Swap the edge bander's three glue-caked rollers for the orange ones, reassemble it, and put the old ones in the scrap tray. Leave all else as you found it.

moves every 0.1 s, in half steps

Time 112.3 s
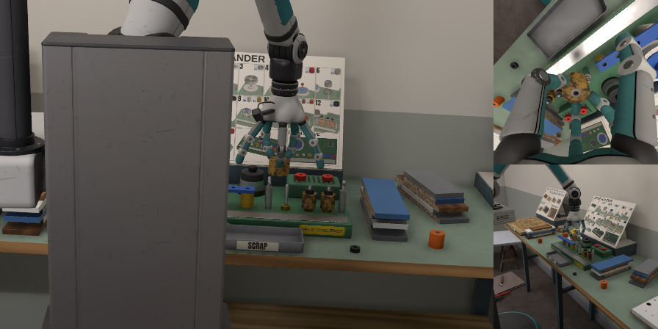C518 R526623660500600500501500600042t500472646i590471645m517524646r483524646l410471645e492483603

R424548421
R423556419
R428560423
R436560432
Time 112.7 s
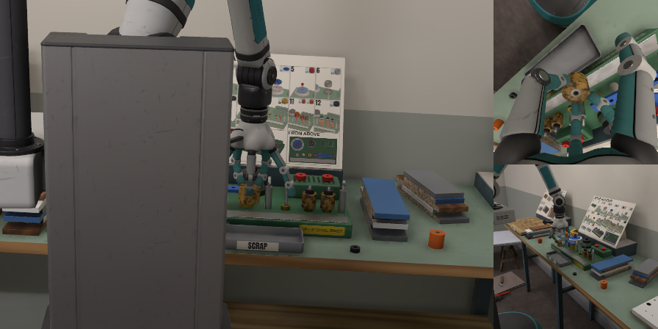C518 R510635643500600500501500600042t500472646i590471645m518524646r483524646l410471645e488482602

R457550452
R478538474
R492522488
R498510497
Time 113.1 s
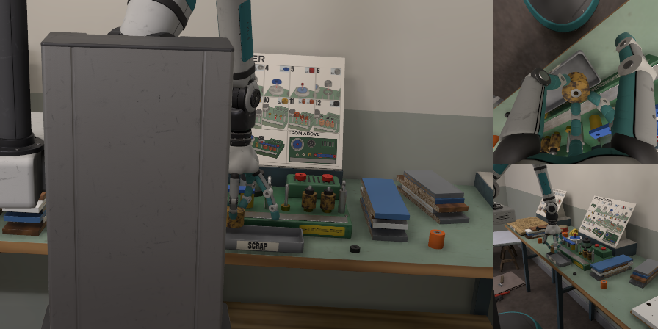C518 R503645636500600500501500600042t500472646i590471645m518524646r483524646l410471645e489485607

hold
hold
Ri499500501m491490495l501500501
hold
R503498498
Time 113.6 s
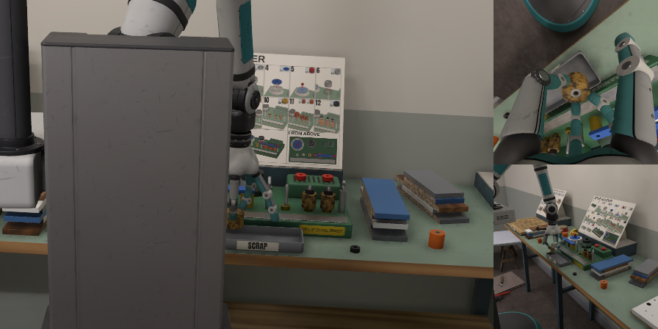C518 R503645636499600500501500600042t500472646i590471645m517524646r483524646l410471645e489486607

R517502496
R532508498
R544510498
R551508498
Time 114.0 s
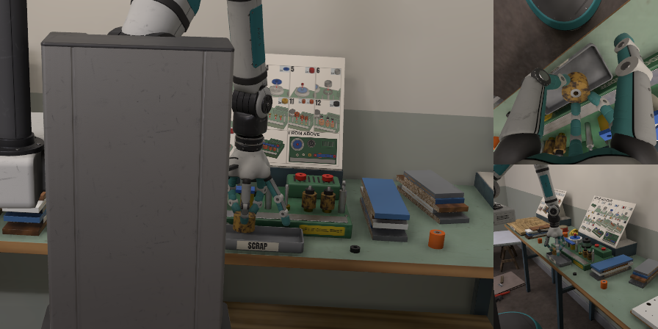C518 R511647636499600500501500600042t500472646i590471645m517524646r483524646l411471646e494488607

R554504498
R554504495
R554506495
R554506498501500497500
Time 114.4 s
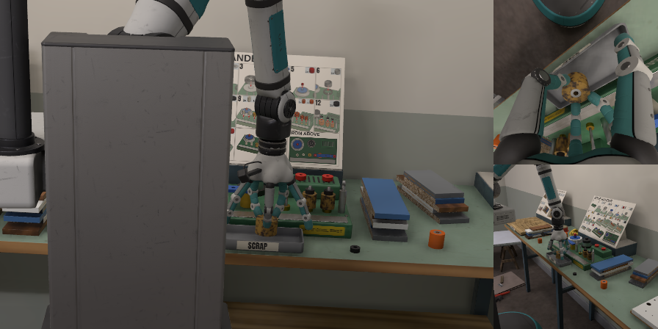C518 R523649636499600500501500600042t500472646i589471645m517524646r482524646l411471646e501491606

R551508498
R547510498
R531518499
R512526500
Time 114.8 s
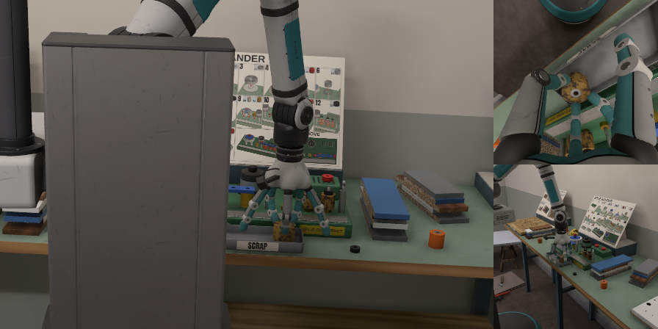C518 R532652636500600500501500600042t500472646i589471645m517524646r482524646l411471646e507495606

R499520498
R497508499
hold
hold
